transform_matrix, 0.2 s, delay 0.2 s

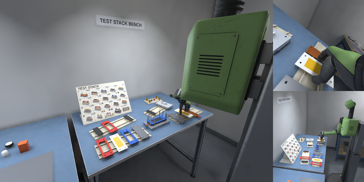R 339 -502 43, -1 -4 -100, -16 -99 4, 54, tips 15 12 124, 24 81 126, 6 82 126, -10 42 57. Base. Camera -57 454 559, 68 -66 -32, -70 -72 1
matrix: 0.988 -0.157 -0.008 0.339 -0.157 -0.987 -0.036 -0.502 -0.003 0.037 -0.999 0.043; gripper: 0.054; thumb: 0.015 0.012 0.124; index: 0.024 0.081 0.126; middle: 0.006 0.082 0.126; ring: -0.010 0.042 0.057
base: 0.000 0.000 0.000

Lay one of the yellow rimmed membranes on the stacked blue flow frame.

matrix: 0.987 0.161 -0.021 0.370 0.161 -0.987 -0.030 -0.461 -0.026 0.026 -0.999 0.085; gripper: 0.040; thumb: 0.016 0.019 0.123; index: 0.024 0.078 0.125; middle: 0.006 0.079 0.125
